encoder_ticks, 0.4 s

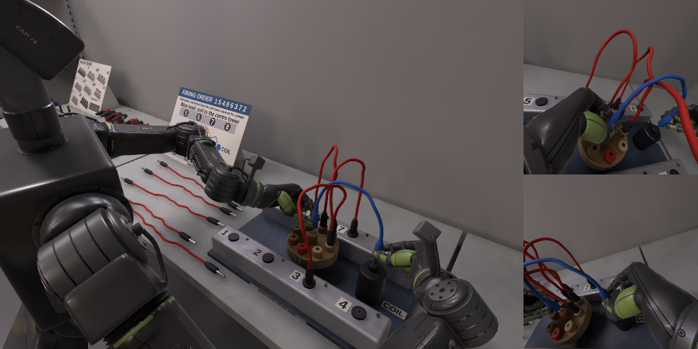R joints 20 49 5 89 97 -70 20, 507 -321 151, -1 85 -52, 100 0 -2, 2, tips 16 34 123, 16 58 125, 7 46 62, -10 43 56, -22 42 51. L joints 74 9 -91 111 12 -80 149, 463 -162 151, 32 -76 -56, -92 -38 -1, 2, tips 16 -35 123, 16 -60 125, 6 -45 63, -10 -43 56, -22 -42 51. Torso joints 429. Base. Camera 55 -566 602, 48 72 -50, 82 -57 -2
2277,2608,2100,3066,3157,1248,2274,2,16,34,123,16,58,125,7,46,62,-10,43,56,-22,42,51,2891,2145,1014,3313,2180,1139,3746,2,16,-35,123,16,-60,125,6,-45,63,-10,-43,56,-22,-42,51,429,0,0,2048

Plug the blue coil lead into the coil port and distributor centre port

2270,2605,2104,3073,3155,1254,2270,0,20,73,102,24,18,99,7,46,62,-10,44,55,-22,42,51,2876,2145,1007,3305,2165,1149,3752,0,22,-74,101,26,-18,98,6,-45,62,-11,-42,56,-21,-41,51,429,0,0,2048
